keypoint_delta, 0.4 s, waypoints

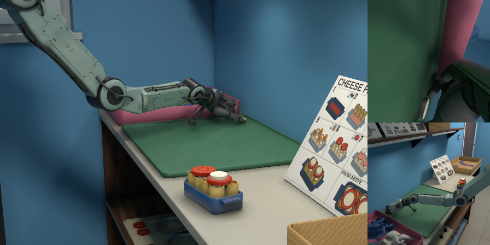R 190 483 2121, 86 49 12, -14 0 99, 32, tips 19 21 148, 20 92 150, 8 52 89, -13 49 80. Base. Camera 501, 0 23 97, 100 2 0

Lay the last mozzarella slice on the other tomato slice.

R500503500499499509501499493t500504501i500492500m500500499r500500499 B500500500
